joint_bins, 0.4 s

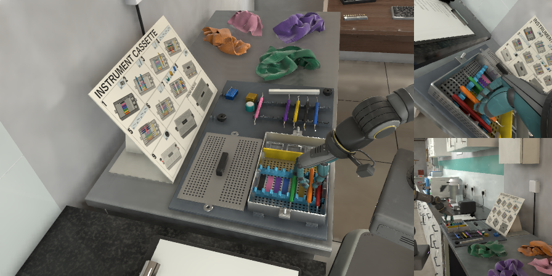R joints 7 -16 54 121 -5 40 37, 317 280 41, -7 0 -100, 96 28 -7, 5, tips 12 31 104, 17 48 105, 4 49 105. Torso joints 428. Base. Camera 189 779 642, 48 -57 -67, -82 -56 -11

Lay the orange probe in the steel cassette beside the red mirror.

130 130 131 129 126 126 130 0 128 128 128 128 128 128 128 128 128 128 128 128 128
